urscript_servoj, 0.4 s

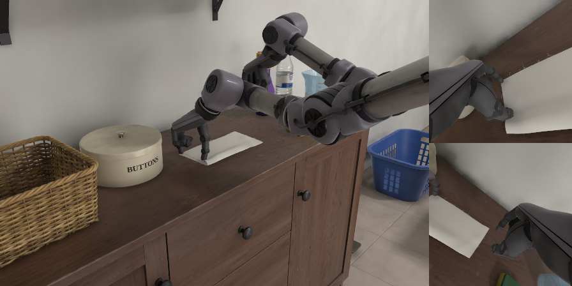R joints 49 -17 66 -16 -82 6, 700 -125 128, -4 0 -100, 100 1 -4, 17, tips 15 24 125, 22 69 126, 5 44 74, -11 40 66, -27 38 60. L joints 51 -18 36 -35 -59 36, 727 107 15, -1 5 -100, -97 -26 0, 42, tips 16 -8 125, 24 -87 126, 5 -43 74, -11 -40 66, -27 -38 59. Torso joints 382. Base. Camera -19 726 449, 67 -63 -39, -69 -72 -2
servoj([0.8637, -0.2939, 1.1496, -0.2826, -1.4239, 0.1106]) # right
rq_move(209) # right
set_thumb([0.015, 0.024, 0.125]) # right
set_index([0.022, 0.069, 0.126]) # right
set_middle([0.005, 0.044, 0.074]) # right
set_ring([-0.011, 0.040, 0.066]) # right
set_little([-0.027, 0.038, 0.060]) # right
servoj([0.8952, -0.3227, 0.6241, -0.6031, -1.0247, 0.6275]) # left
rq_move(143) # left
set_thumb([0.016, -0.008, 0.125]) # left
set_index([0.024, -0.087, 0.126]) # left
set_middle([0.005, -0.043, 0.074]) # left
set_ring([-0.011, -0.040, 0.066]) # left
set_little([-0.027, -0.038, 0.059]) # left
set_torso([0.382])
set_base([0.000, 0.000, 0.0000])

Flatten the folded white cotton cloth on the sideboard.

servoj([0.8628, -0.2942, 1.1516, -0.2833, -1.4250, 0.1101]) # right
set_ring([-0.012, 0.040, 0.066]) # right
servoj([0.8753, -0.3198, 0.6571, -0.5755, -1.0281, 0.5786]) # left
rq_move(122) # left
set_thumb([0.015, -0.003, 0.124]) # left
set_index([0.024, -0.091, 0.125]) # left
set_middle([0.005, -0.044, 0.074]) # left
set_ring([-0.012, -0.040, 0.066]) # left
set_base([0.000, 0.000, 0.0001])
